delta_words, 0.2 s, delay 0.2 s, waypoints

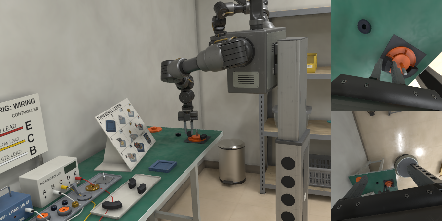R 336 187 2189, 0 100 0, 93 0 -38, 110. L 89 583 1864, 0 100 0, 99 0 -15, 24. Base. Camera 631, -2 23 97, 100 8 0

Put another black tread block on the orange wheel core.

R right 0 ccw 1 L right 2 down 14 ccw 1 close 24 B500500500
